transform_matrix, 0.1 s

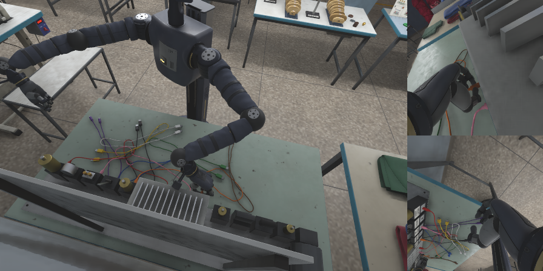R 656 -243 154, -24 91 -34, 9 -33 -94, 10, tips 18 29 107, 18 65 108, 6 43 74, -10 41 66, -22 40 59. L 460 534 33, 20 11 -97, 47 -88 0, 0, tips 18 -36 105, 19 -56 107, 6 -45 63, -10 -43 56, -22 -42 51. Base. Camera 683 678 862, -46 -34 -82, -65 76 5
right matrix: 0.968 0.088 -0.236 0.656 0.252 -0.328 0.910 -0.243 0.003 -0.941 -0.340 0.154; gripper: 0.010; thumb: 0.018 0.029 0.107; index: 0.018 0.065 0.108; middle: 0.006 0.043 0.074; ring: -0.010 0.041 0.066; little: -0.022 0.040 0.059
left matrix: 0.859 0.472 0.197 0.460 0.460 -0.882 0.106 0.534 0.224 -0.001 -0.975 0.033; gripper: 0.000; thumb: 0.018 -0.036 0.105; index: 0.019 -0.056 0.107; middle: 0.006 -0.045 0.063; ring: -0.010 -0.043 0.056; little: -0.022 -0.042 0.051
base: 0.000 0.000 0.000

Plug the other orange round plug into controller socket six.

right gripper: 0.011; thumb: 0.017 0.028 0.106; index: 0.018 0.066 0.108; middle: 0.006 0.044 0.074
left matrix: 0.860 0.472 0.192 0.461 0.461 -0.882 0.102 0.535 0.218 0.001 -0.976 0.032; thumb: 0.020 -0.052 0.096; index: 0.023 -0.041 0.096
